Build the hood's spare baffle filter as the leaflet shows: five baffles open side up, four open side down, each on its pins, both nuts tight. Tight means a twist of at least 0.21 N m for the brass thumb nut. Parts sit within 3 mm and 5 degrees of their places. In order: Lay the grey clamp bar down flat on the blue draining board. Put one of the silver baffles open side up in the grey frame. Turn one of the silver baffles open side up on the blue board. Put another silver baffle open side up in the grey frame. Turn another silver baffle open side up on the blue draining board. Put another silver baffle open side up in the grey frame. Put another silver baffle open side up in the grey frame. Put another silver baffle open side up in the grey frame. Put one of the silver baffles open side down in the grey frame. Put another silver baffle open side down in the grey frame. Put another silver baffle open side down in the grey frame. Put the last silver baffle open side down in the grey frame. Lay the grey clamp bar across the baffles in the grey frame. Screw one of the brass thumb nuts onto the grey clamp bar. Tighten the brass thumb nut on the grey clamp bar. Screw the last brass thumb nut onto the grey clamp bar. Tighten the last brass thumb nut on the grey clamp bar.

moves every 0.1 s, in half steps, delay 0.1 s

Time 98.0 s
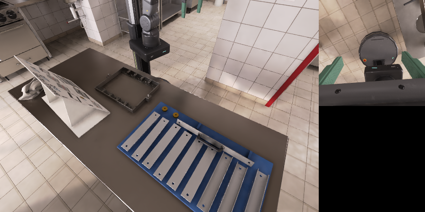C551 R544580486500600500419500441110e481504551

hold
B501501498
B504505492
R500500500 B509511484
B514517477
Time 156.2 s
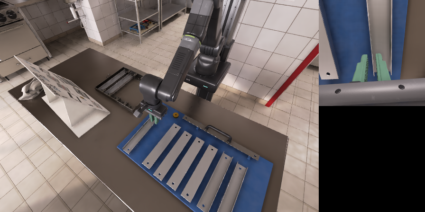C551 R492649347500600500418500557014e541530399

hold
R501508506
R504518507
R503524505
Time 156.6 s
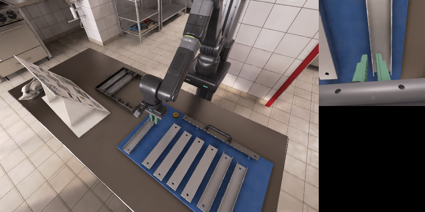C551 R492651347500600500418500557014e541531398

R501522504
R500512502
hold
hold
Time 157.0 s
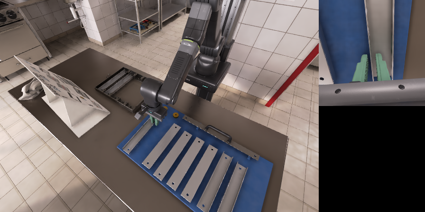C551 R492654348500600500418500557014e540532397

R500498502500500500486
hold
hold
hold
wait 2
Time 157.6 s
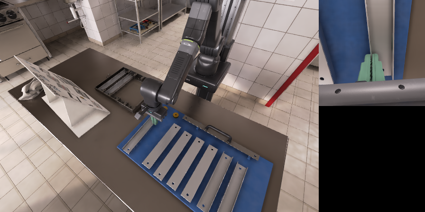C551 R492654348500600500418500557001e540532397

R502490502
R502474502
R500454502
R500436502
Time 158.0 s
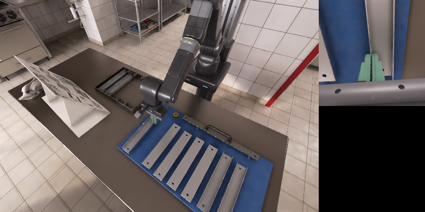C551 R492649348500600500418500557001e541530399

R500436502
R502448502
R502468502
R502484502
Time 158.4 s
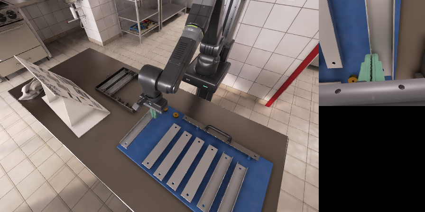C551 R493638348500600500418500557001e544526403

hold
hold
R492498520
R485498542
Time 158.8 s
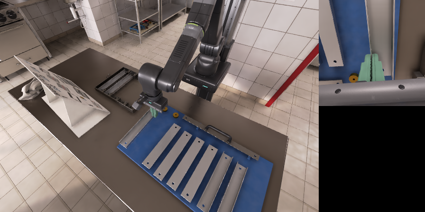C551 R492638349500600500418500557001e544525404

R476496567
R467496583
R463498592
R462498595
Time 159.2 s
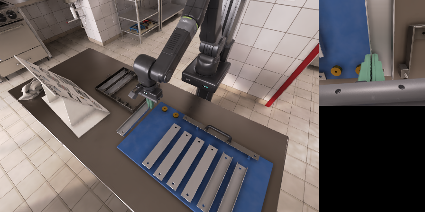C551 R485638365500600500418500557001e541521413

R463496599
R465496600500500502500
R466498598
R468498595
